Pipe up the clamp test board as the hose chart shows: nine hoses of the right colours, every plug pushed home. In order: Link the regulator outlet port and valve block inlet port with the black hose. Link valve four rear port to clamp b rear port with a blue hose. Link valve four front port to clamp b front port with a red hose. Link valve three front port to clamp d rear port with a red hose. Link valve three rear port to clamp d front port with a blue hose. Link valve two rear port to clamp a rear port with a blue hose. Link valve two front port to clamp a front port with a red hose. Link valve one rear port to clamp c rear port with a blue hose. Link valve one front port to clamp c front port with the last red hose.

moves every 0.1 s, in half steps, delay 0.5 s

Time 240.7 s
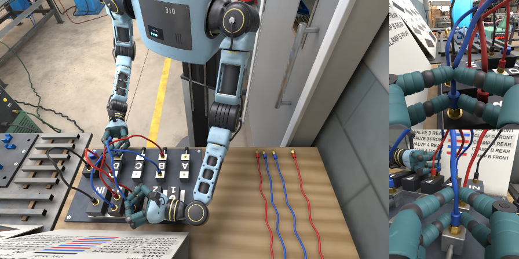C550 R417664367520500402402492480002t518492631i519511631m481513631r481489631e408638492 L437660315401502517517504599000t519507607i519492608m481489608r481511608e515631373

Li500501500r500500501
hold
hold
R499498502 L503498502
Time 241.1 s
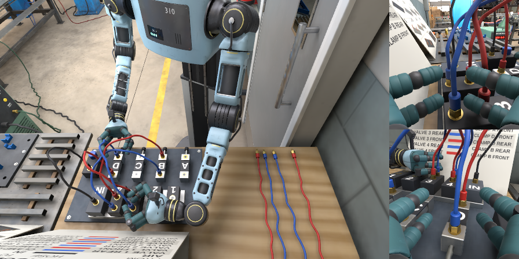C550 R417665367520500402402492480062t518461631i519540631m481539631r481462631e408638492 L437661315401502517517504598023t519520609i519480609m481480609r481519609e515631373

R499492504 L516494502500498497500
R498484506e501498506 L532488500498496496500
R500480510e499496512 L546486498497490493500
R501478513 L553488498497484490500
R501480520 L559490500497474483500
R500482524 L564492503498466479500
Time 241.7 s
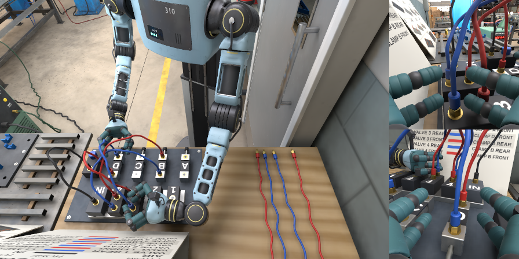C550 R417664367520500402402492480062t518461631i519539631m481539631r481462631e408637492 L437661315401502517517504598023t519520609i519481609m481480609r481519609e515631373

R500486532 L569496507497460473500
R500488534 L570500508498456472500
R501492537 L572502509499452470500
R503494537 L574504510503450468500
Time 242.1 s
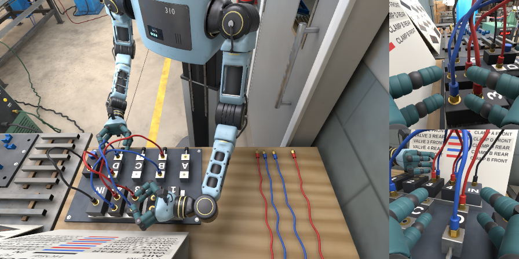C550 R417661368520500402402492481062t518461631i519539631m481539631r481462631e407637494 L445659314401508510511505599023t519520609i519481609m481480609r481519609e521635378

R505496538 L574504513506450467500e539506587
R508496537498498499500 L576504514508450469500
R511498540 L576506514511452471500
R512500538 L577506515514452470500
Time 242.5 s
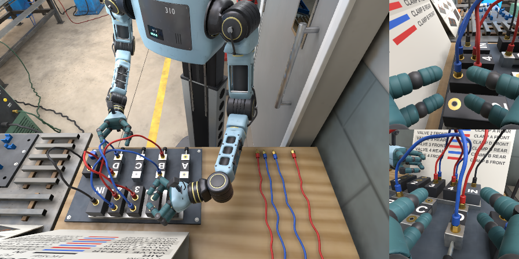C550 R417659373520501402402492480062t518461631i519539631m481539631r481462631e407635499 L456659315404524487488506599022t519520609i519481609m481481609r481519609e532640393

R515502538501500498500 L583508517517452473500
R519502535 L588508521520450472500
R523502536 L593510524524450473500
R525504537500498500500 L598510528526450474500
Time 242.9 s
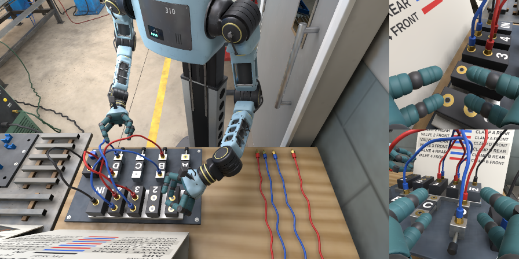C550 R418658379520500402402492480062t518461631i519539631m481539631r481462631e407632505 L469660316418543461461508592022t519520609i519481609m481481609r481519609e539642408

R529504535 L603510531529450476500
R533504533501498498500 L605510535531452478500
R539504532501498498500 L609508540534452480500
R542504530501498498500 L611508544535454481500
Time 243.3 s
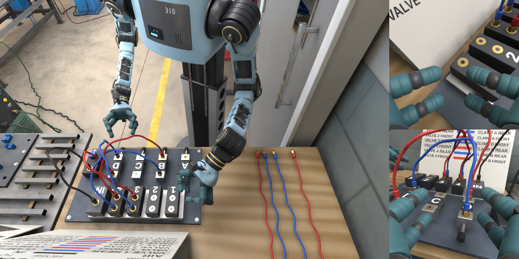C550 R420659386520501402402493480062t518461631i519539631m481539631r481462631e410630510 L484662318440559446438508578022t519520609i519481609m481481609r481519609e540641419

R548504526501498498500e533490519 L613508551538456485500
R553504523502498497500e536490515 L614508556538458488500
R558504519502496497500e535492513 L614508561540460489500
R563502515e533494509 L612508567540462492500
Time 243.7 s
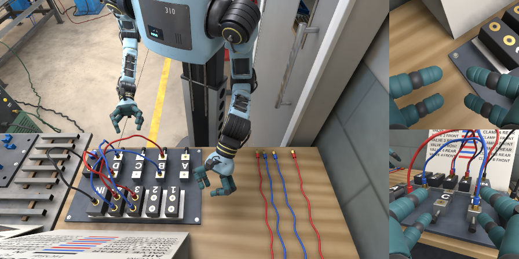C550 R425659392521501402402494479062t518461631i519539631m481539631r481462631e413627514 L502663324465574443419506558022t519520609i519481609m481481609r481519609e537640427

R567500508502496497500 L610508573542464493500
R572496502 L606510579543466494500
R577494495502496497500 L600516588545470495500
R576490490502496497500 L590524591546474498500
